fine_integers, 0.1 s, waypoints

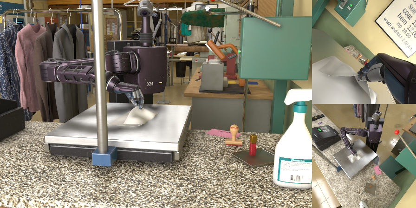R 376 -247 1081, 31 31 -90, 64 63 44, 0, tips 12 32 106, 20 40 105, 6 41 107, -8 36 47, -18 35 42. Camera 1431 -895 1371, -80 55 -22, 57 82 0
37648,-24702,108077,11177,26775,6156,0,1230,3180,10624,2041,3970,10475,631,4125,10676,-816,3628,4669,-1835,3523,4229

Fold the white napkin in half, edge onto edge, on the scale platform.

35313,-26637,108087,11183,26783,6152,27,1421,5130,9981,1800,3334,10197,439,3240,10206,-823,3641,4659,-1806,3527,4218
